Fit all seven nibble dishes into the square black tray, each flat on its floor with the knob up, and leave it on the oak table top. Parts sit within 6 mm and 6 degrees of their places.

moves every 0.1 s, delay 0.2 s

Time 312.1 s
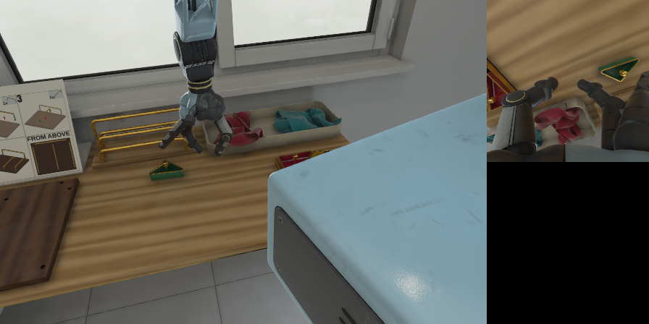C537 R466622430499600499403500525035t500470676i530625657m500528678r470623659e495455375

R454501512501492501500
R455502511501493501500
R461506509501494500500
R469512508500494500500
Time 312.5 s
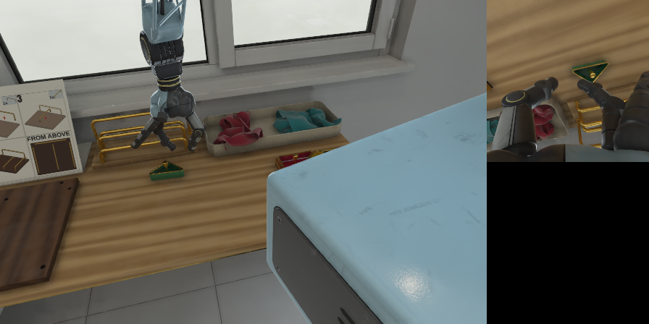C537 R446622436500600499401500512035t500470676i530625657m500528678r470623659e488464374

R480516506500496501500
R491518503
R498515501
R500510500
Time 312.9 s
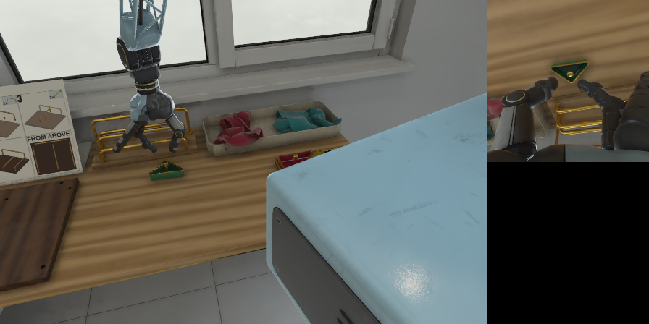C537 R433626439500600499400500504035t500470676i530625657m500528678r470623659e483476373

R500505501
hold
hold
hold
